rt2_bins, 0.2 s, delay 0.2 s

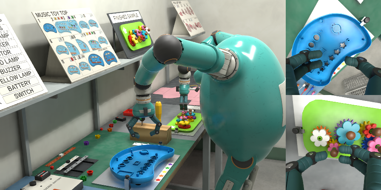R 335 -253 61, 0 0 -100, -25 97 0, 21, tips 0 -21 130, 12 18 131, -12 18 130. L 278 361 123, 0 0 -100, -78 -63 0, 44, tips 0 31 129, 12 -30 130, -12 -30 131. Base. Camera -385 1658 677, 44 -86 -25, -89 -45 -3

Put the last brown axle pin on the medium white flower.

0 124 101 131 128 128 128 211 128 128 128 128 128 128 128 128 128 128 128 128 128 128 128 167 128 128 128 128 128 128 128 128 128 128 128 128
